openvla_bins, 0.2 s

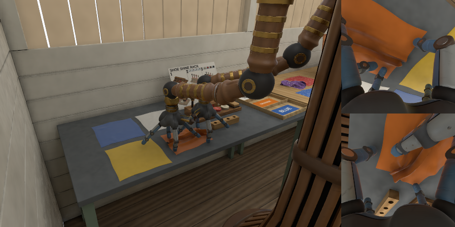R 177 104 1231, 2 90 43, -22 -41 88, 142, tips 0 -81 179, 146 0 158, 0 81 179, -146 0 157. L 7 146 1154, 1 91 42, 23 41 -88, 106, tips 0 63 179, 144 0 159, 0 -63 179, -146 0 158. Base. Camera 640, -1 -91 -42

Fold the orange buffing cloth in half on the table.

128 127 128 128 128 128 185 128 128 128 128 128 128 128 128 128 128 128 128 128 128 128 128 128 128 141 128 128 128 128 128 128 128 128 128 128 128 128 128 128 128
